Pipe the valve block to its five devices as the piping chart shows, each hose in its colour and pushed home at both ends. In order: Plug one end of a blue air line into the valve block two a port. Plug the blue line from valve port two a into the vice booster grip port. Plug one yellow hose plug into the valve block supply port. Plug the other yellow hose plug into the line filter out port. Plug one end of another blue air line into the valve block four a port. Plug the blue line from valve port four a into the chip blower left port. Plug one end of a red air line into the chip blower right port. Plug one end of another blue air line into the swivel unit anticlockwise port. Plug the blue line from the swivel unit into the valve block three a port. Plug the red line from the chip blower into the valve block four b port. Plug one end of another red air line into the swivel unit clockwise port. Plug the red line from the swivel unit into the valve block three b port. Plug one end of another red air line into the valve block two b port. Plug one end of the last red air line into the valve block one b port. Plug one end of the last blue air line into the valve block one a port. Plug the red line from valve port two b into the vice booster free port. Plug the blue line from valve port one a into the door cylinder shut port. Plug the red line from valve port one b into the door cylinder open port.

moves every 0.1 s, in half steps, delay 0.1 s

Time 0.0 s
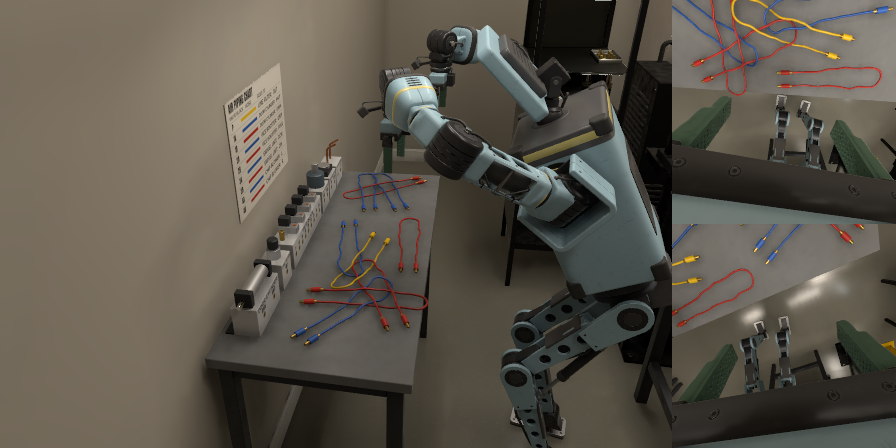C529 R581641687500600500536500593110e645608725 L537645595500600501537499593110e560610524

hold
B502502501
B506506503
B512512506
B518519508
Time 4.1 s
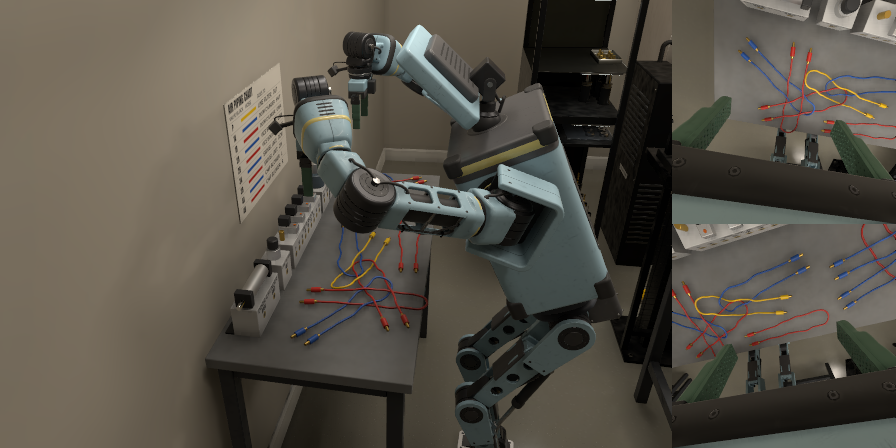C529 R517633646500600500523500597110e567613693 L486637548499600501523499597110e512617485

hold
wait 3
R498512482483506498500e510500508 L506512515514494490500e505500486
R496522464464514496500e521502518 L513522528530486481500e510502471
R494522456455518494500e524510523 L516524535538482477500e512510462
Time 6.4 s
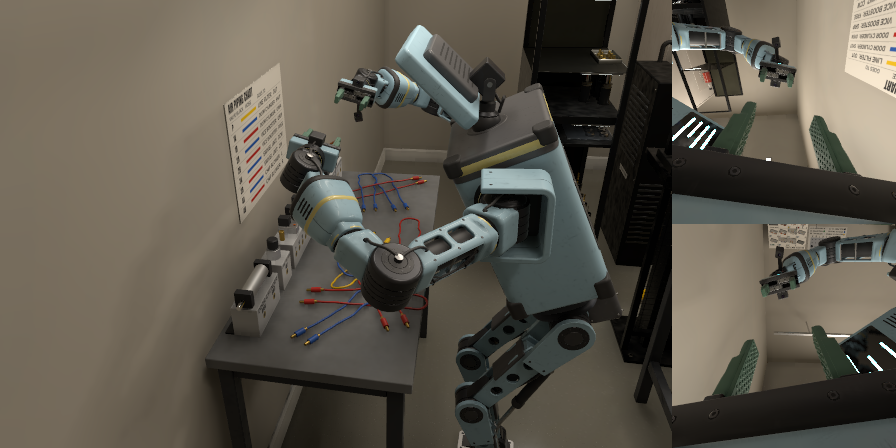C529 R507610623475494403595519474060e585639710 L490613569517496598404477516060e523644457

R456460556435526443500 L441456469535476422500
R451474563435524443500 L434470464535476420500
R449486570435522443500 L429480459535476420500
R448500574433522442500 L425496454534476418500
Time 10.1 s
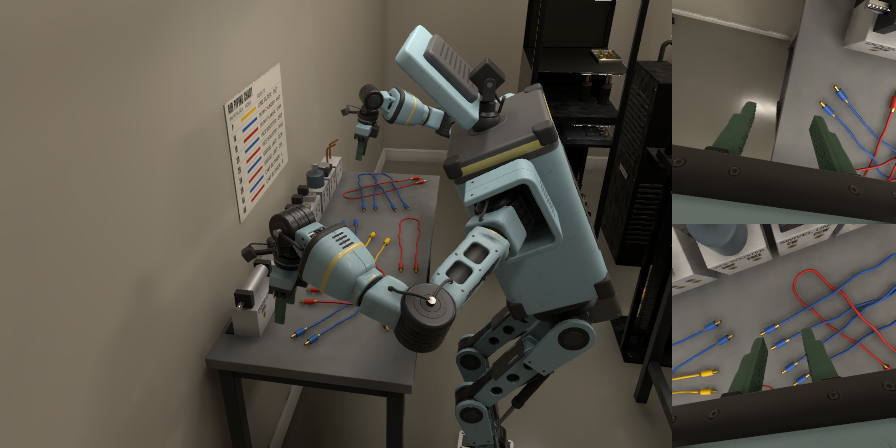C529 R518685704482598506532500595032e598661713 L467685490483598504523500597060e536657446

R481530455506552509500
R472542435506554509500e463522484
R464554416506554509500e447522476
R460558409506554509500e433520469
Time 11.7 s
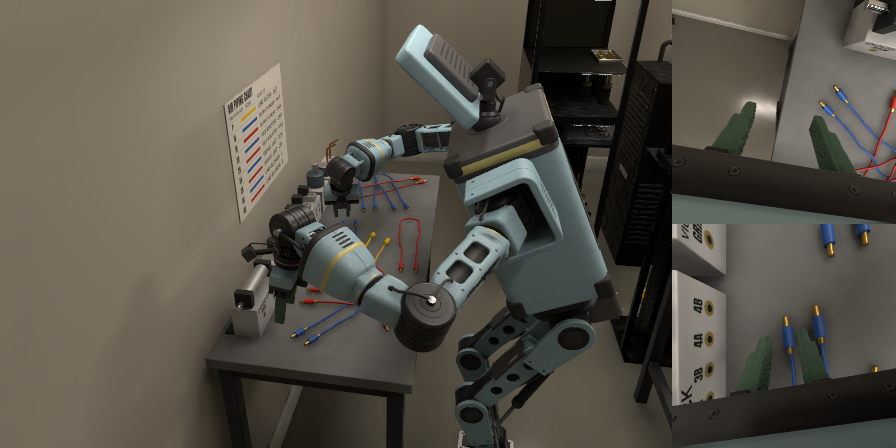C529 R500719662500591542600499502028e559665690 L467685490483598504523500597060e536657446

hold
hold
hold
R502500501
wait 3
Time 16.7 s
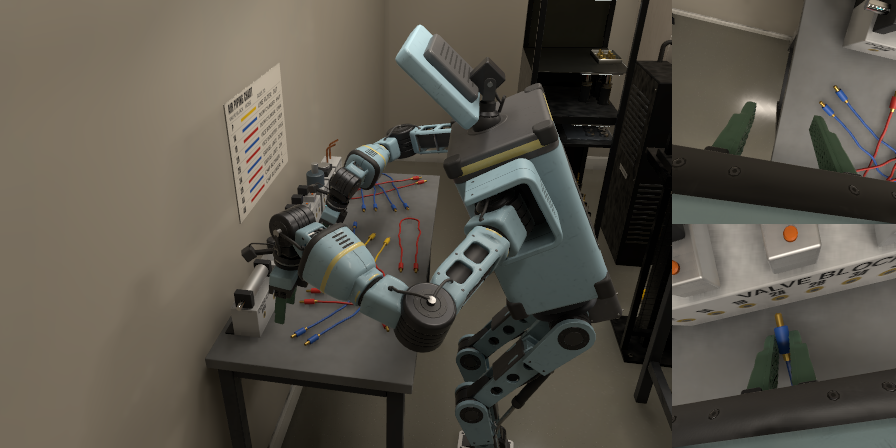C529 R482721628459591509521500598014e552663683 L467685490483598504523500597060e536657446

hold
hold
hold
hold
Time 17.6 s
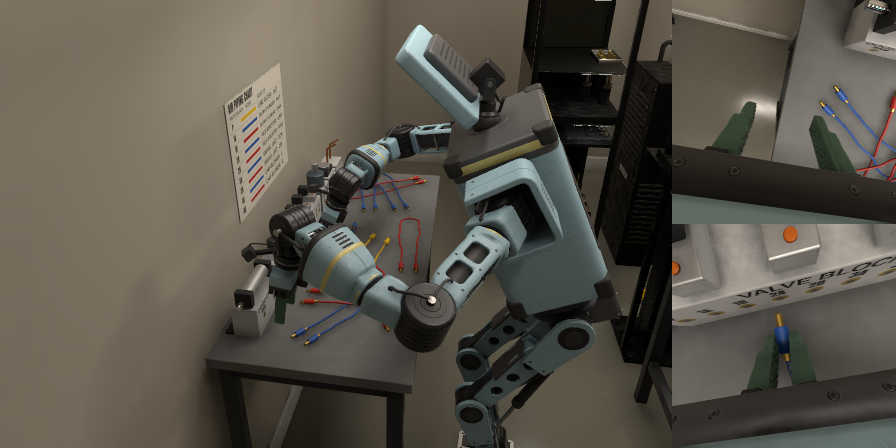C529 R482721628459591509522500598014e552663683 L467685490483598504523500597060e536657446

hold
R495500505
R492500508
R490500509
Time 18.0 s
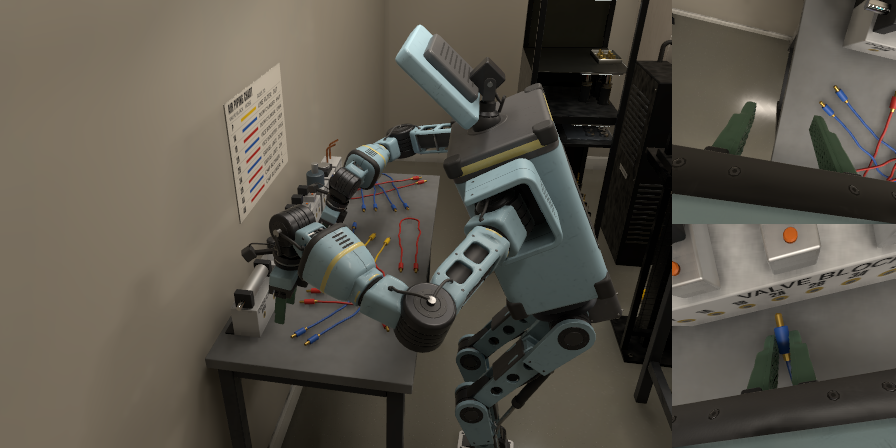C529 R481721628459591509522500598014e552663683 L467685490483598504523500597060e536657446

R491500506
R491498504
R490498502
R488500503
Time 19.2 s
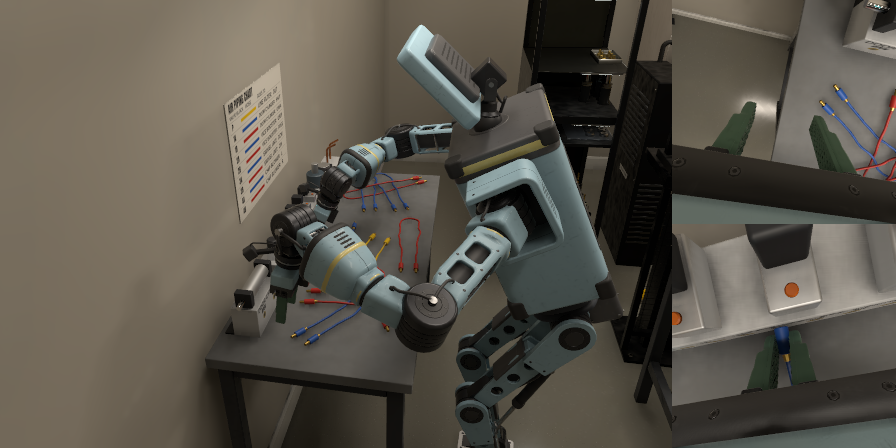C529 R475721631459591509521500598013e551662681 L468685490483598504523500597060e536657446

hold
R479498505
R486498503501500504500
R494498501500500502500
R500498500
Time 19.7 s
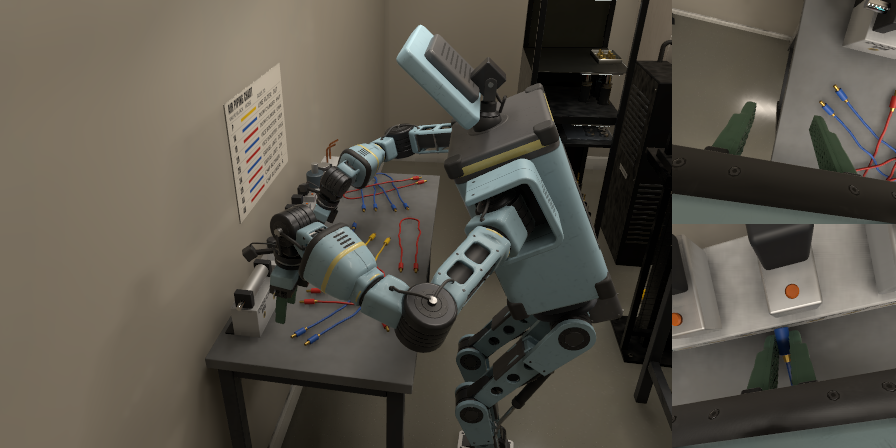C529 R475721631459591509521500598013e550662681 L468685490483598504523500597060e536657446

R502498500498500500500
R504498499
hold
hold
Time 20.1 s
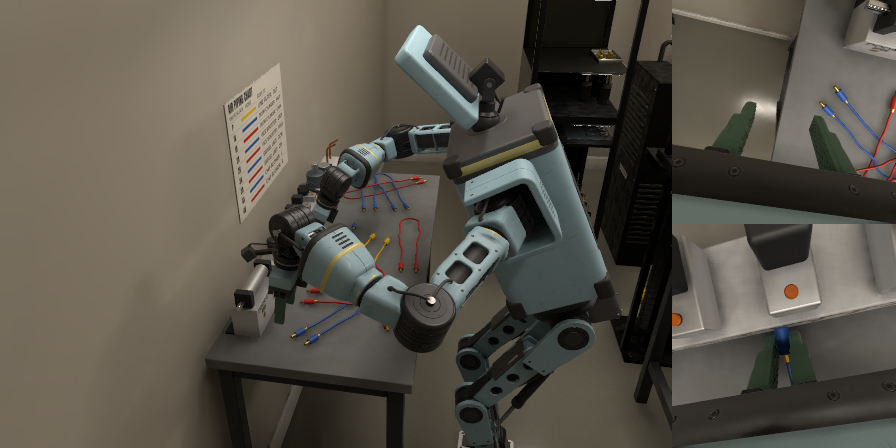C529 R475721631459591508521501598013e551662682 L467685490483598504523500597060e536657446

R504498499500500500515
R502498500
hold
hold
hold
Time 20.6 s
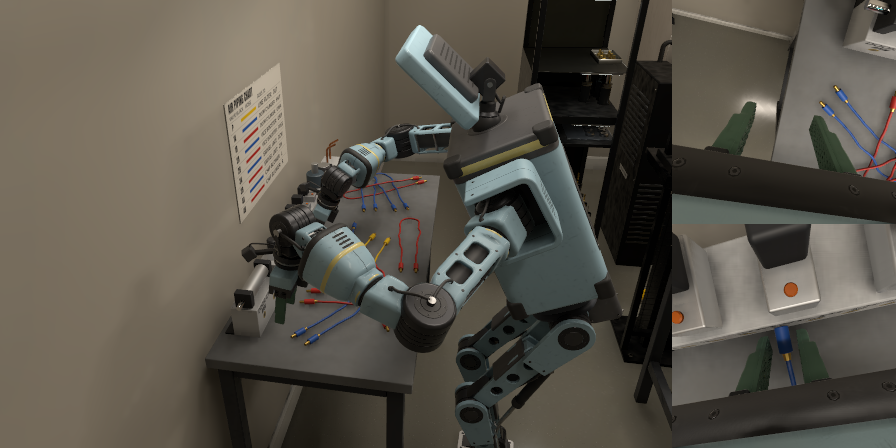C529 R475721631459591508521501598028e551662682 L467685490483598504523500597060e536657446

hold
R502496500502504500500
R504486499502512500500
R511474502500522500500
R520462506500536500500
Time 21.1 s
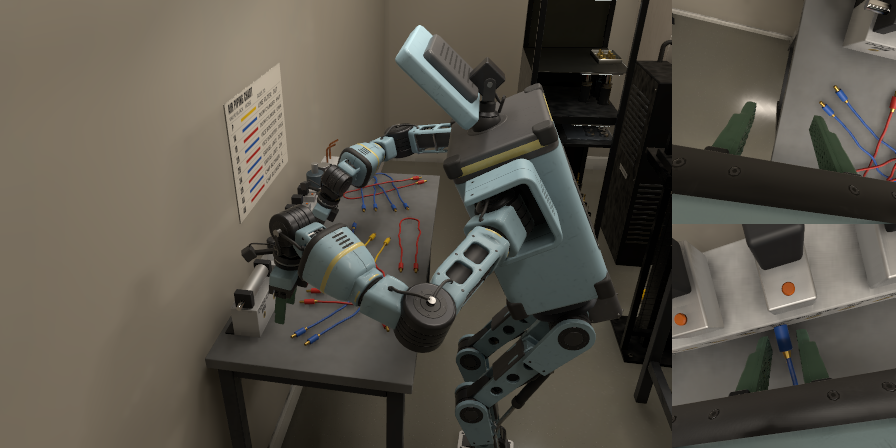C529 R476719631460591512527500596028e550662681 L467685490483598504523500597060e536657446

R535460516500548500500e499482502
R551466531500558500500e505486511
R565480550500564500500e516496523
R575494565500566500500e526506533
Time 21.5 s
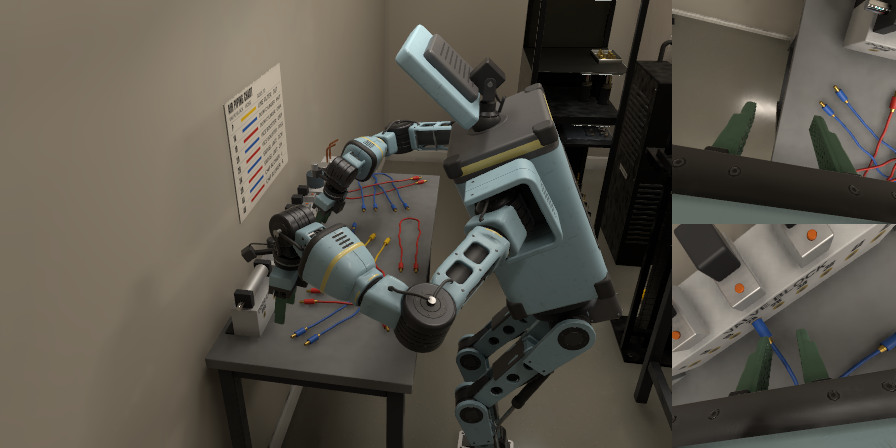C529 R484711636466591526561500579028e550659682 L467685490483598504523500597060e536657446

R579504572500566500500e535510537
R581508575500566498500e540514540
R576512568500566498500e535502535
R567520558500566498500e523482529
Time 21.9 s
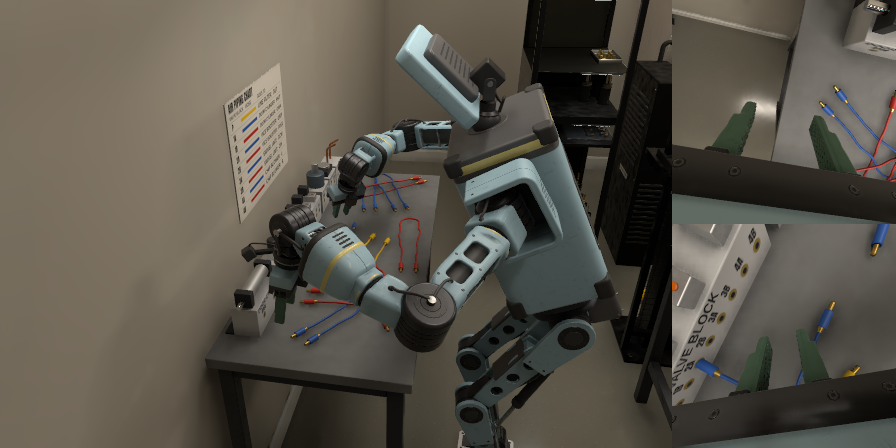C529 R501712651482591538591501542028e558660690 L467685490483598504523500597060e536657446

R547524544500562498500e512480516
R529530526500554498500e502500501
R515528513500544498500
R507522504500530498500
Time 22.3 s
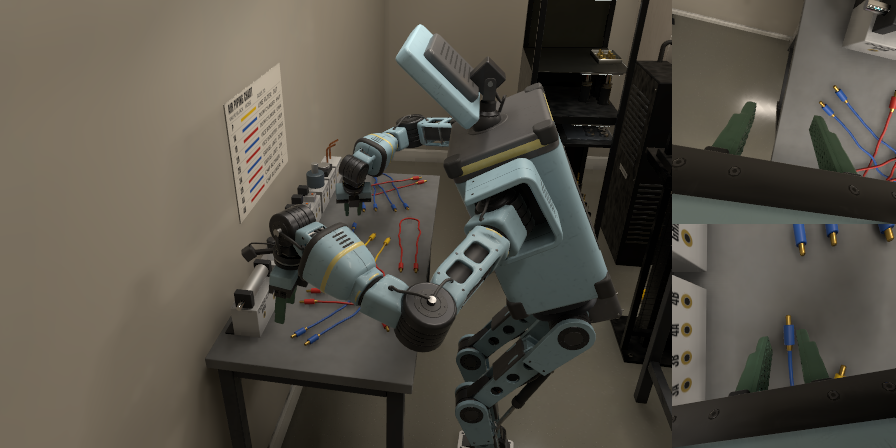C529 R510717659500591542600500500028e561658694 L467685490483598504523500597060e536657446

R500512502500516500500
hold
hold
hold
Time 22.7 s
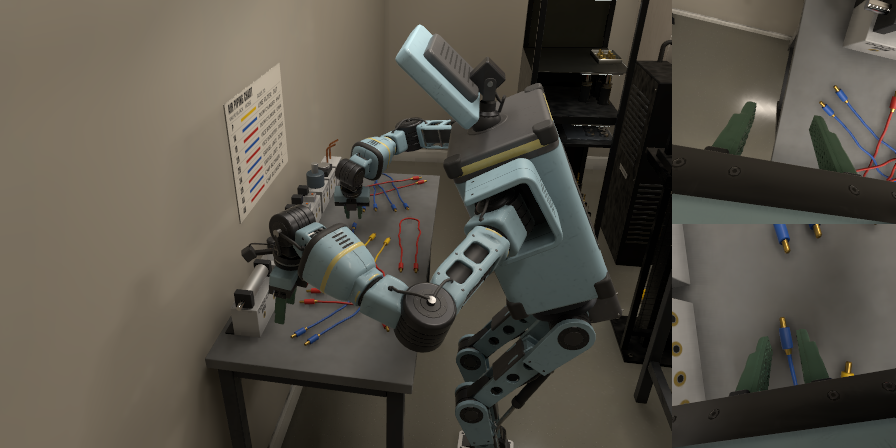C529 R510719659505591542599499489028e560661692 L467685490483598504523500597060e536657446

R500510500500502500500
R500524500
R500538500502502500500
R498544500502502500500
R500536500500502500500
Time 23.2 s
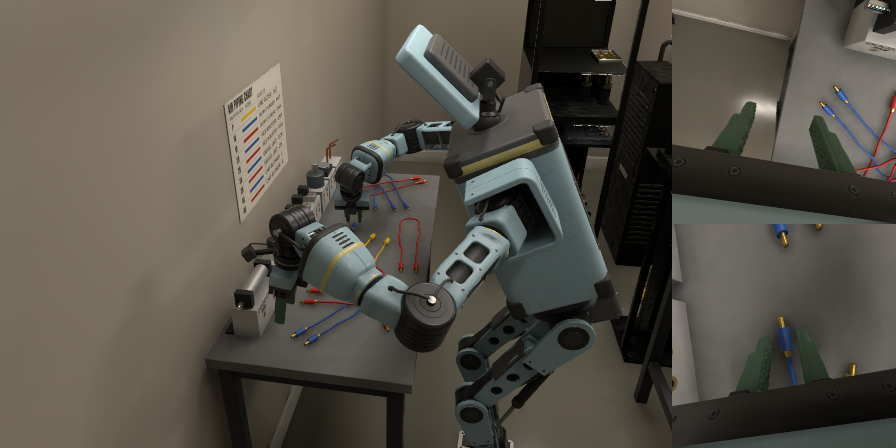C529 R510724659506591542599499488028e560663692 L467685490483598504523500597060e536657446

R500524500500502500472
R500512500500500500500
hold
hold
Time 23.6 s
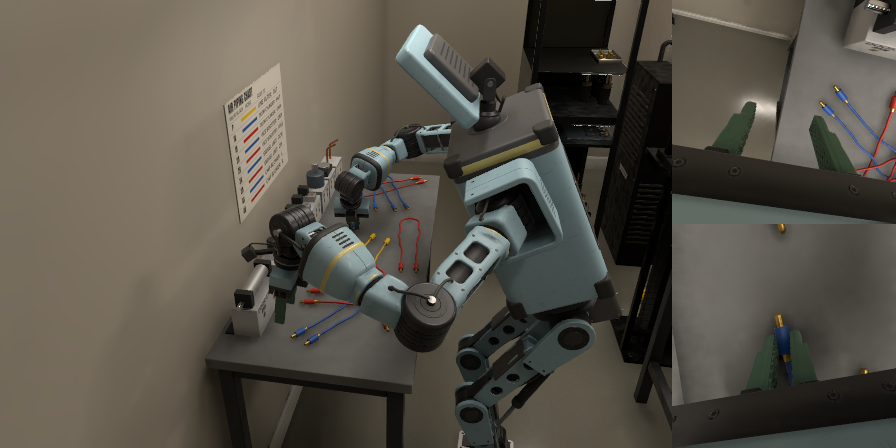C529 R510729659506590542599499487014e560666690 L467685490483598504523500597060e536657446

R500502500
R500494500500496500500
R500484500498490500500
R498464500498480500500e503474514
R499448502500470500500e507464519
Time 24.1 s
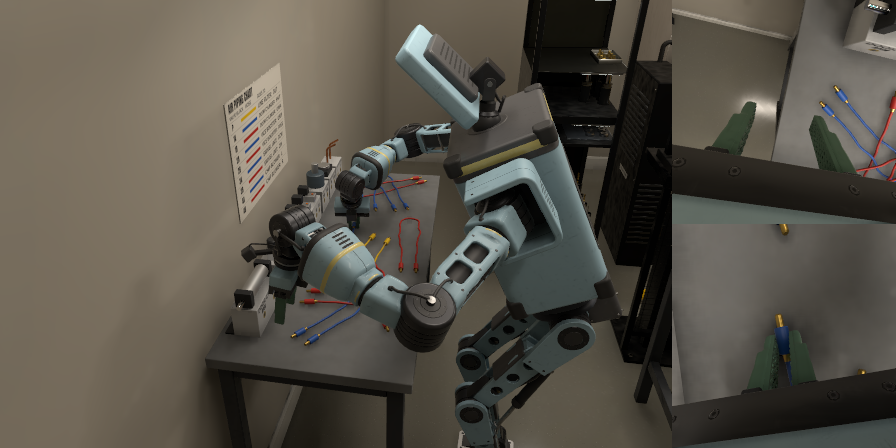C529 R510728659505591542600499490013e561665691 L467685490483598504523500597060e536657446

R497442513500460500500e517460527
R491444525500452500500
R486456544500444500500
R481470560500438500500
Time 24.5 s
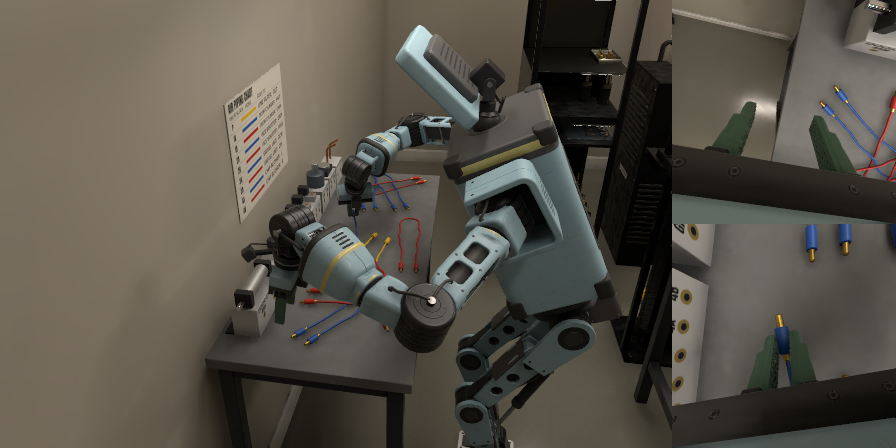C529 R509717662492591541598500519013e564657697 L467685490483598504523500597060e536657446

R479482575500434500500
R474488580500430500500e577474548
R473494578500430500500e573478540
R475500570500432502500e565486530
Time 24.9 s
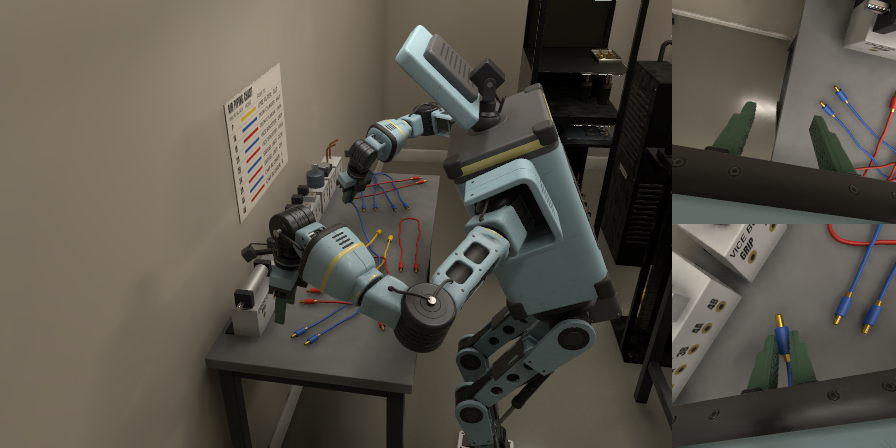C529 R505712677474591532578500563013e578652707 L467685490483598504523500597060e536657446

R476514555500438502500
R475524541502444500500
R476536522502454500500
R480536511500464500500
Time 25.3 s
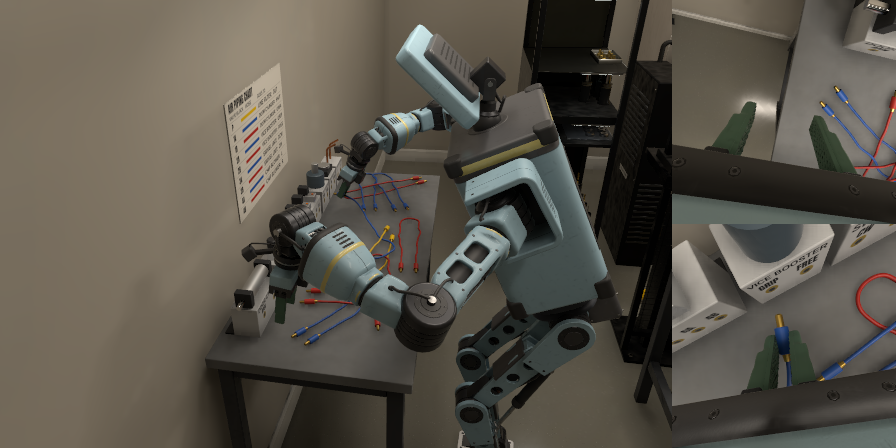C529 R499715689462591517542500591013e589650712 L467685490483598504523500597060e536657446

R487532505500476500500
R492518502500484500500
R496510499
hold
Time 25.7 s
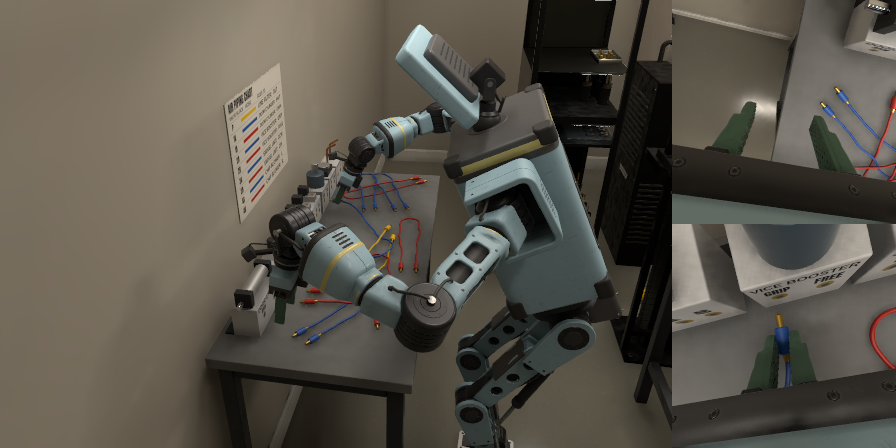C529 R496721690459591509523500597013e589653711 L467685490483598504523500597060e536657446

R500500500
hold
hold
hold
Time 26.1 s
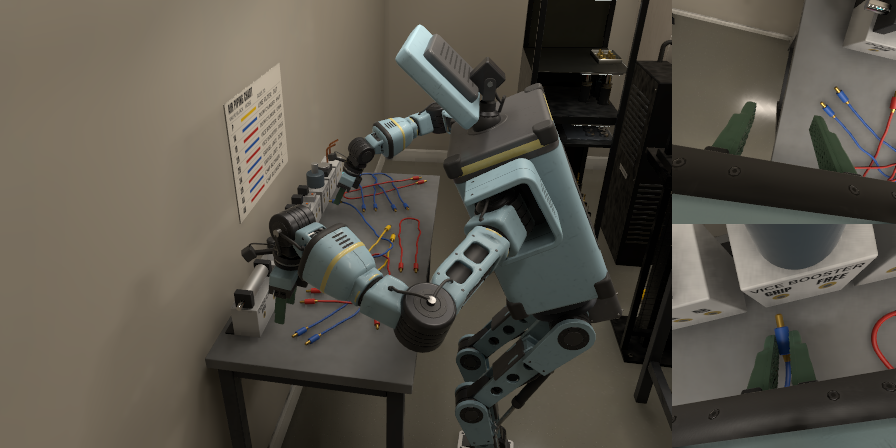C529 R496721690459591509522500598013e589653711 L467685490483598504523500597060e536657446

R495500505500498500500
R490500511
R488500511500498500500
R490500509
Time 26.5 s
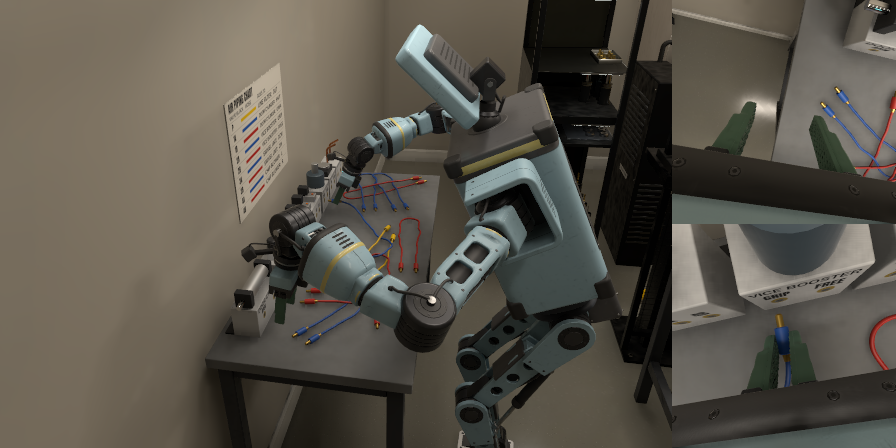C529 R495721691459591509521500598013e588653711 L467685490483598504523500597060e536657446

R491500504
R488500503
R486500503
R484500504
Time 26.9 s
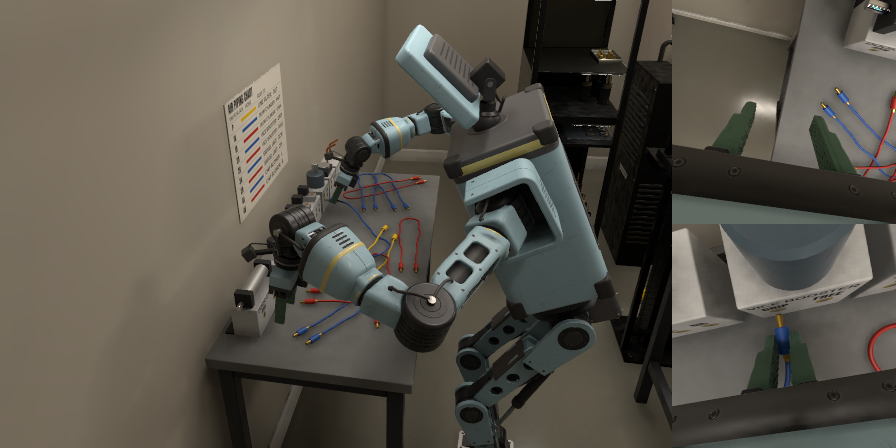C529 R492721693459591508521500598013e587653710 L467685490483598504523500597060e536657446

R479500505500500502500
R473498506
R469498507501498506500
R469498507e484496493
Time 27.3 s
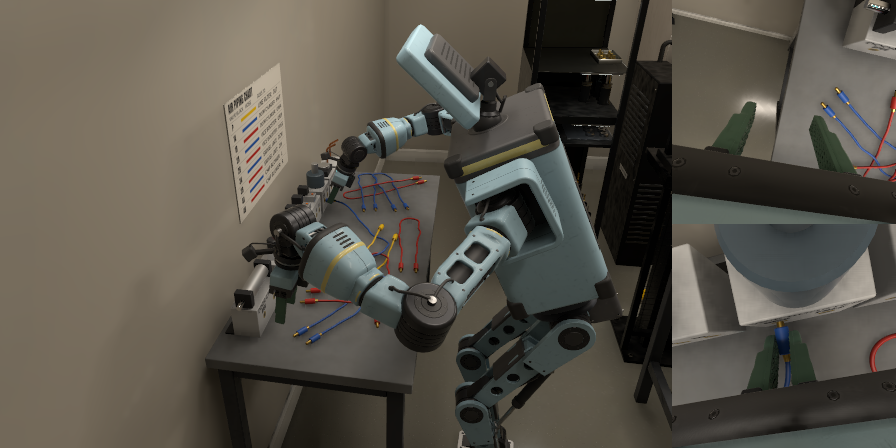C529 R490721693460591508521500598013e584654709 L468685490483598504523500597060e536657446

R471498507
hold
R477498506502500508500
hold
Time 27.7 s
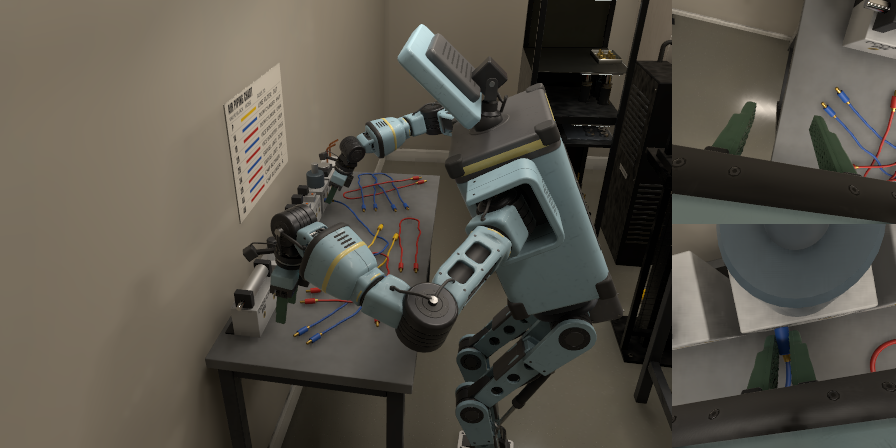C529 R488721694460591508520500598013e583653709 L468685490483598504523500597060e536657446

hold
R486498503501500504500
R494498501
R500498500500500502500
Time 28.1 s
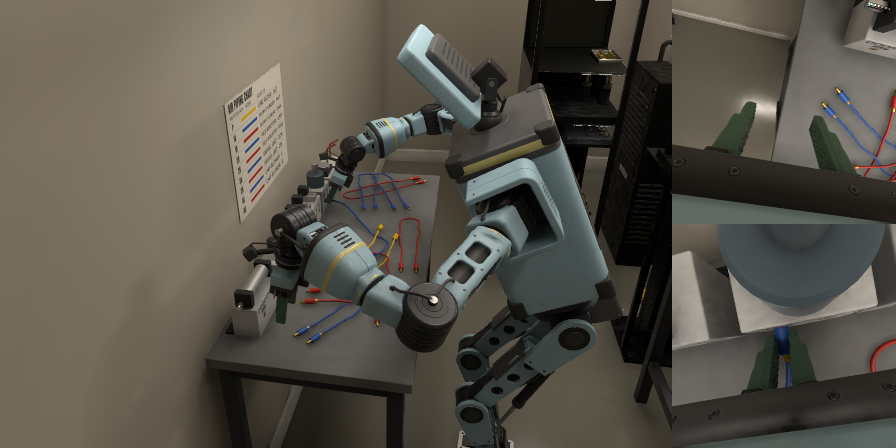C529 R488721694459591508520500598013e583653709 L468685490483598504523500597060e536657446

R501498498
R501498498
hold
hold
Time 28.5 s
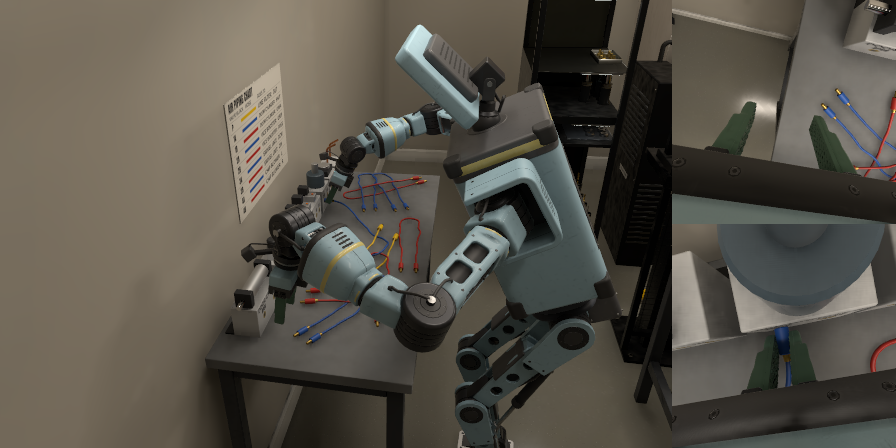C529 R488721694459591509520500598013e583653709 L467685490483598504523500597060e536657446

R502498500498500500515
hold
hold
R502500500
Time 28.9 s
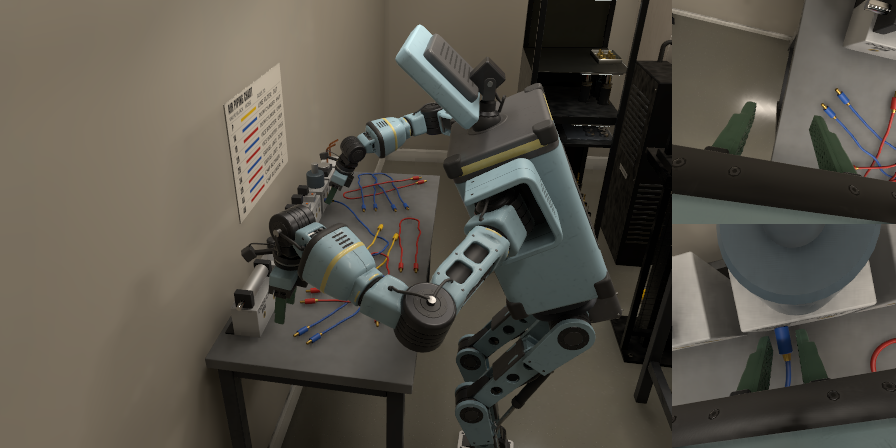C529 R489721694459591508521501598028e584653709 L467685490483598504523500597060e536657446

R504492499502508500500
R506482499501518498500
R515468494500532498500
R524460488498544499500
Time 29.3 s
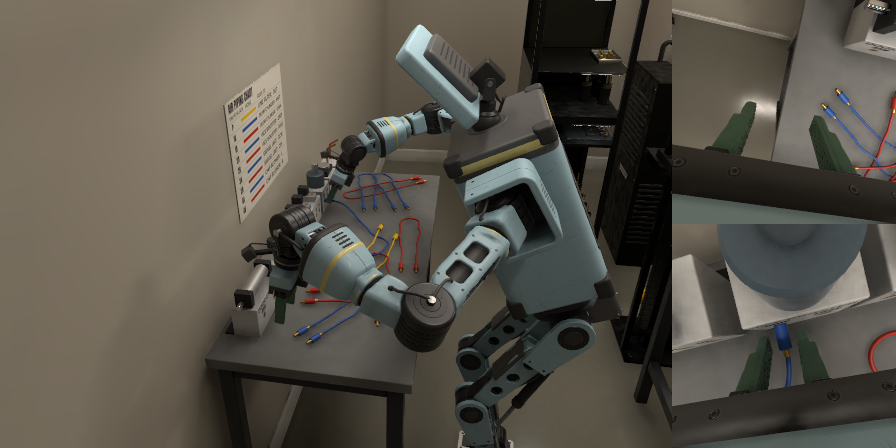C529 R490719693460591511527500596028e584652709 L467685490483598504523500597060e536657446

R539460472497556497500
R553470455497564495500e489488496
R567484437497566495500e482490494
R577498424497564497500e479500490
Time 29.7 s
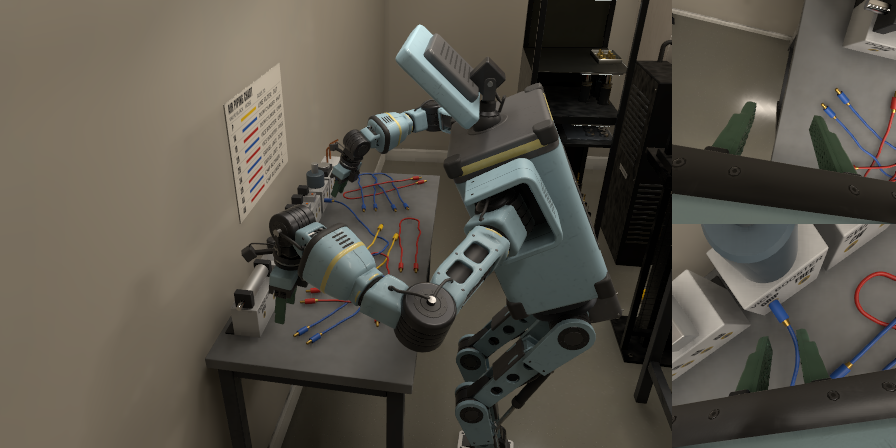C529 R498711688469592524562501579028e583650709 L467685490483598504523500597060e536657446

R584506419497564497500e474508488
R583506417495564497500
R583510417495564495500
R582510419495566497500
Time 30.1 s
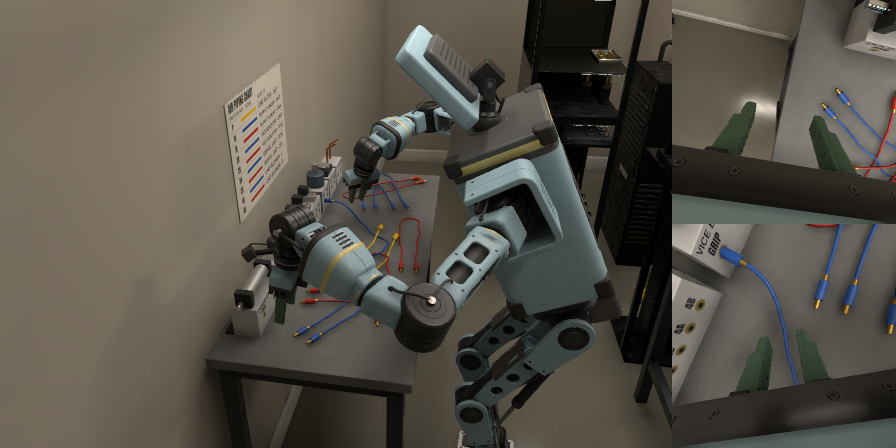C529 R515711671484593533591501542028e578651707 L467685490483599504523500597060e536657446

R570516430495566497500
R555522446493566497500e475524479
R535530465493560497500e484522485
R518530481496552499500e491520490
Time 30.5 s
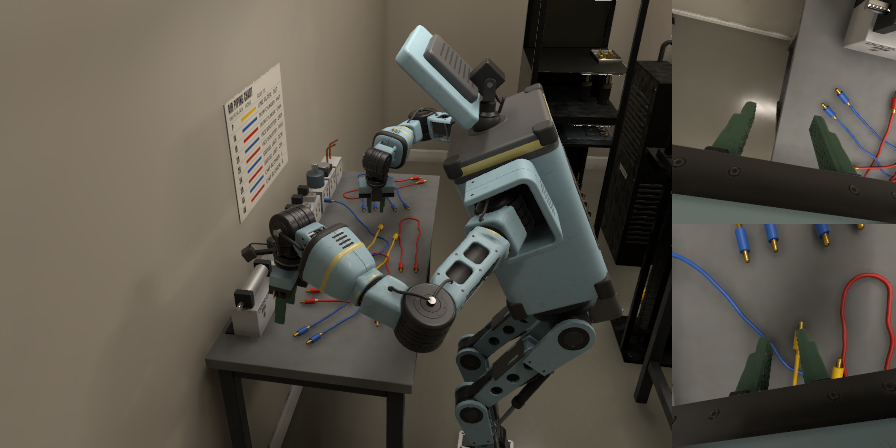C529 R529714657502594533600500494028e572656702 L467685490483598504523500597060e536657446

R508524492498538499500
R501516498498524500500
R500508500498512500500
hold
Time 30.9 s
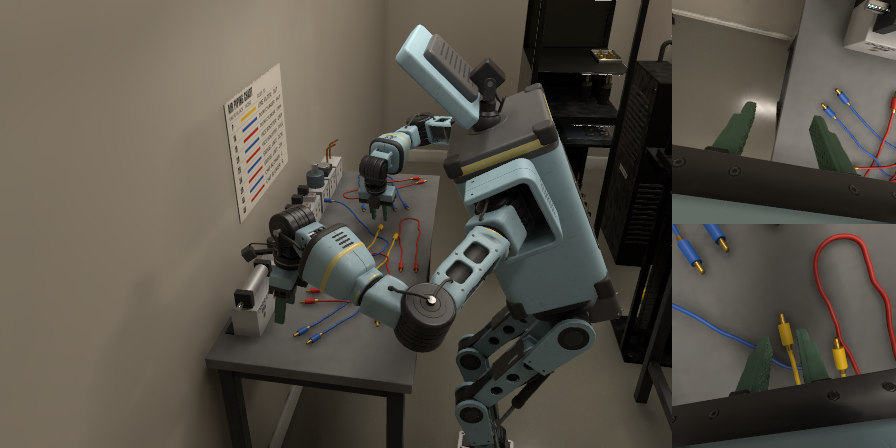C529 R532719654511595529594500465028e570660701 L467685490483598504523500597060e536657446

R500500500
hold
R500502500500498500500
R500512500496496501500
R502524500494492501500
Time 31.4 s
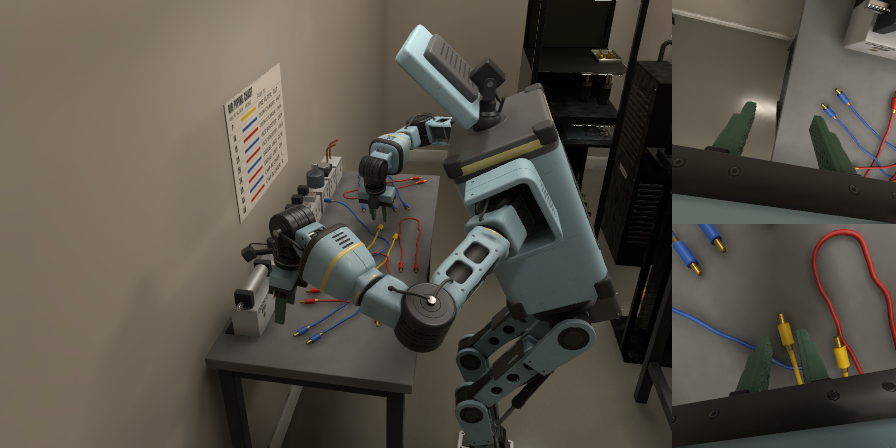C529 R532720654511595528593499464028e571660701 L467685490483598504523500597060e536657446

R502538501493490504500
R500544502493492504500
R500538502
R500524500498498500472
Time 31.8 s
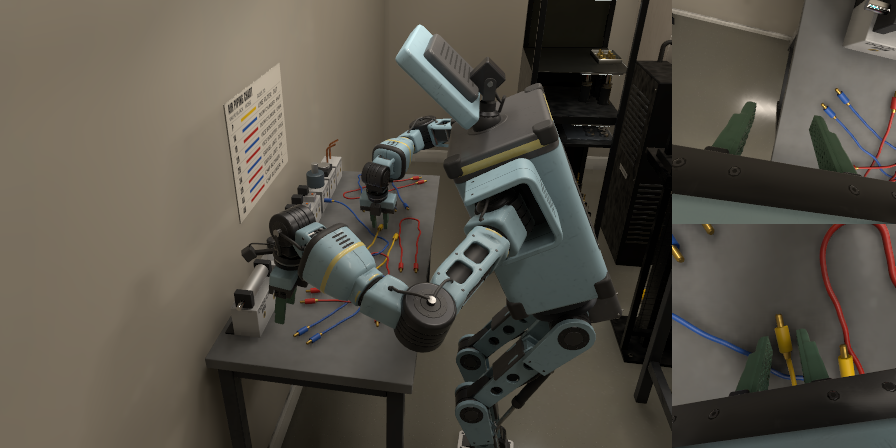C529 R532728654508597524595499469028e574663702 L467685490483598504523500597060e536657446

R500512498500500500500
hold
hold
hold
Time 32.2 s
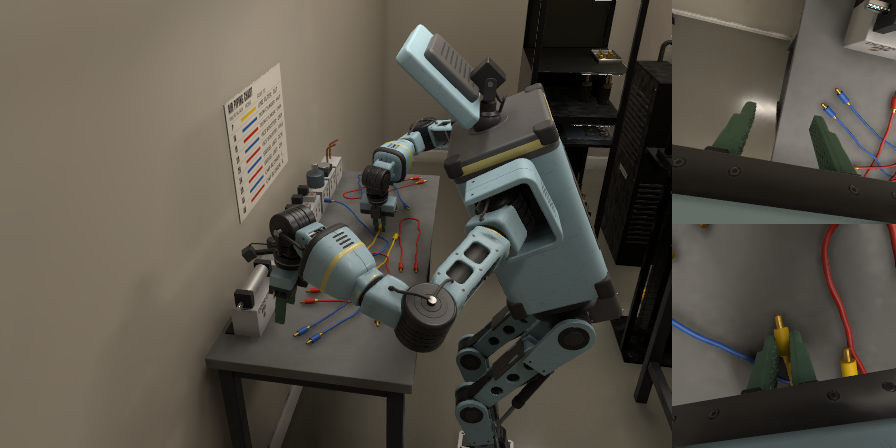C529 R532730654508597524595499470014e574665702 L467685490483598504523500597060e536657446

R498496500500496500500
R498484500500492500500
R500464500500486500500
R502448500500478500500e500470508
R500434500502472500500e498462509
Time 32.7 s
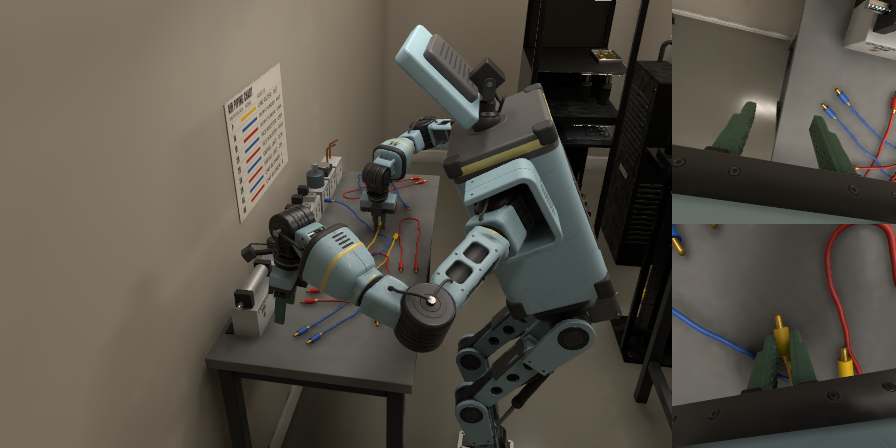C529 R532726654507597524597499475014e574663702 L467685490483598504523500597060e536657446

R497428497502468500500e495462505
R486436485502466500500
R473450471502464500500
R456466453502462500500
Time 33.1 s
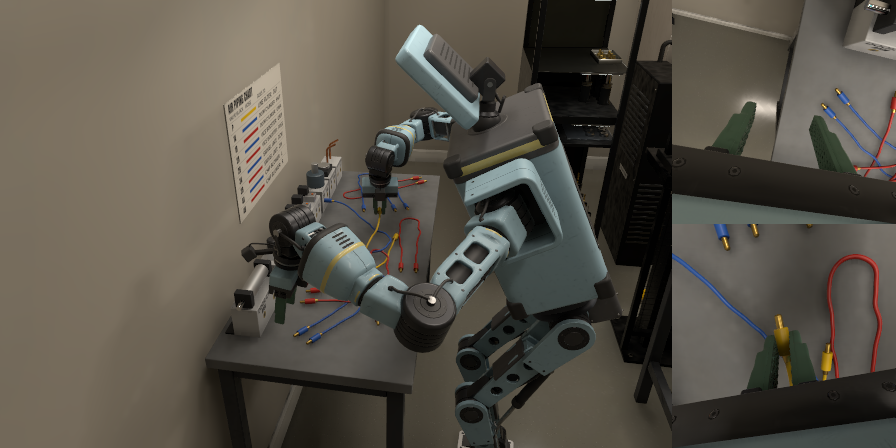C529 R531712653501597526600500498014e573655703 L467685490483598504523500597060e536657446

R443480440500462500500
R432488430500460500500
R429492424500460502500e435490441
R428494422500460502500e438490437
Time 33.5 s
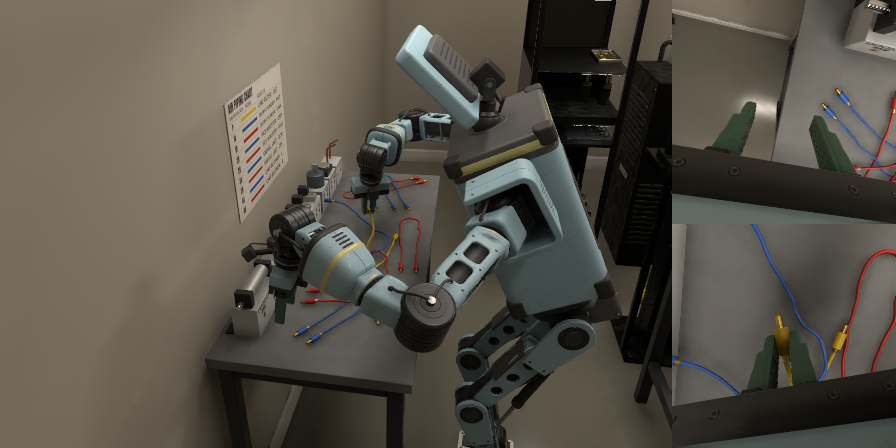C529 R519707641494596526596499527014e560654694 L467685490483598504523500597060e536657446

R428494422500460502500e443492433
R428496422500460502500e449494434
R426496423500458502500e453492431
R429496424500458502500e457488430
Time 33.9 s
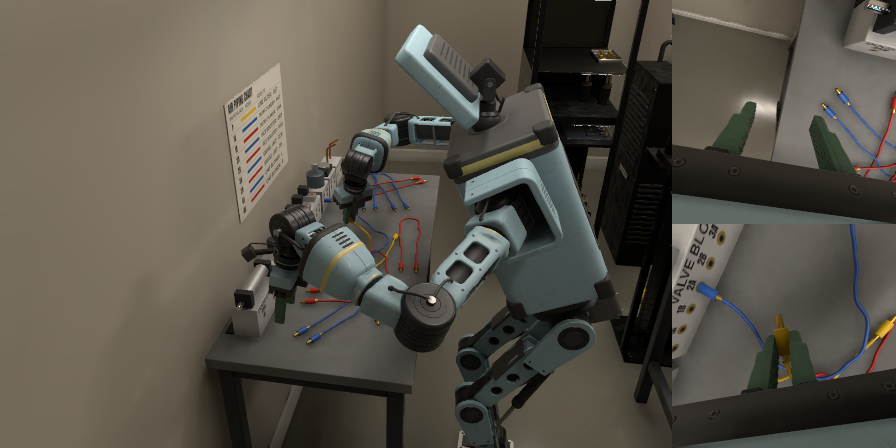C529 R504706624485596524584499554014e548652680 L467685490483598504523500597060e536657446

R429494424500460502500
R432498428500460502500
R436504437501462504500
R448518455499464504500
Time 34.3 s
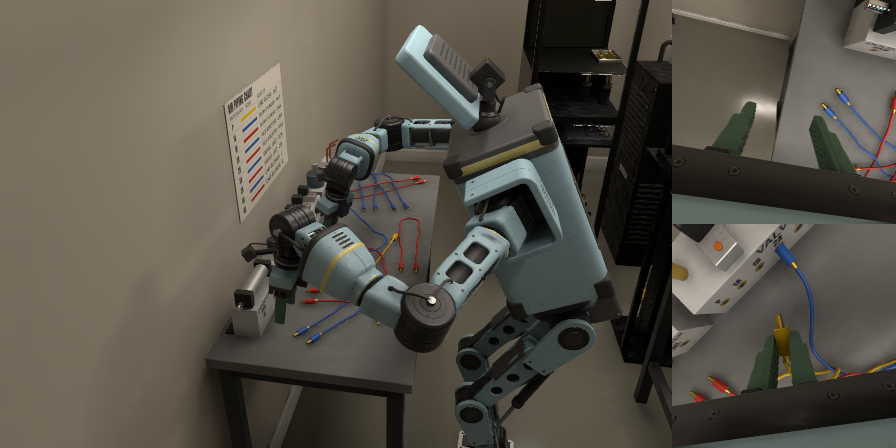C529 R488705608479596519563499577014e539650665 L467685490483598504523500597060e536657446

R460532468499464502500
R472546486500466502500
R481552498500468502500
R484552504500472500500
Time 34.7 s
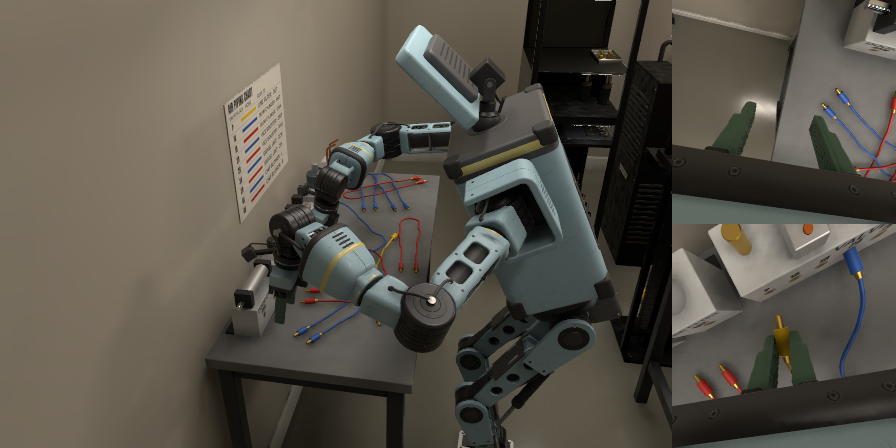C529 R479711601473595513541499591014e537653658 L467685490483598504523500597060e536657446

R486544503500476500500e505516505
R490532502499484502500e503508505
R496520501498490500500
R500510500
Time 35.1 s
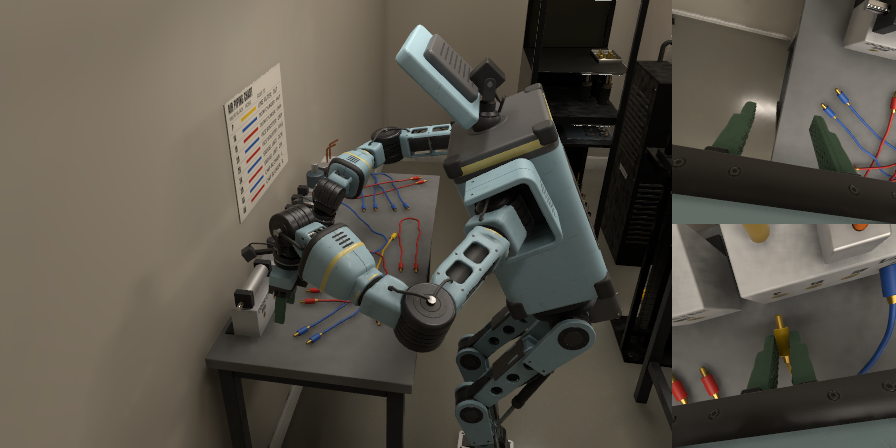C529 R476720601470595507524500597014e538657659 L467685490483598504523500597060e536657446

hold
R500500500
hold
R499500502
R495500505500500502500
R492500510
